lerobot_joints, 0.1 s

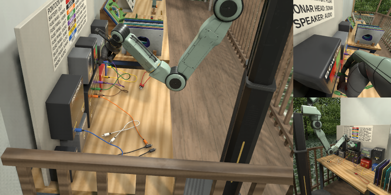R joints -6 19 113 -27 -103 85, 662 -18 263, 44 23 -87, 16 -97 -17, 0, tips 22 42 128, 24 68 131, 8 54 77, -14 51 68. Torso joints 693. Base. Camera 80 1264 964, 20 -82 -54, -96 -28 6
{"j1.pos": -6.1, "j2.pos": 18.9, "j3.pos": 112.9, "j4.pos": -27.4, "j5.pos": -103.4, "j6.pos": 85.3, "grip.pos": 0, "thumb_x.pos": 21.5, "thumb_y.pos": 42.2, "thumb_z.pos": 128.2, "index_x.pos": 24.3, "index_y.pos": 68.0, "index_z.pos": 131.3, "middle_x.pos": 8.3, "middle_y.pos": 54.1, "middle_z.pos": 76.5, "ring_x.pos": -13.9, "ring_y.pos": 51.3, "ring_z.pos": 67.7, "t1.pos": 693.5, "forward.pos": 0.0, "left.pos": 0.0, "turn_left.pos": 0.0}

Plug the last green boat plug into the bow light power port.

{"j1.pos": -6.3, "j2.pos": 19.9, "j3.pos": 111.3, "j4.pos": -27.3, "j5.pos": -102.8, "j6.pos": 85.6, "grip.pos": 0, "thumb_x.pos": 25.7, "thumb_y.pos": 62.9, "thumb_z.pos": 117.4, "index_x.pos": 28.3, "index_y.pos": 47.9, "index_z.pos": 119.2, "middle_x.pos": 8.3, "middle_y.pos": 53.3, "middle_z.pos": 76.4, "ring_x.pos": -13.9, "ring_y.pos": 51.4, "ring_z.pos": 67.8, "t1.pos": 693.5, "forward.pos": -0.1, "left.pos": 0.0, "turn_left.pos": 0.0}
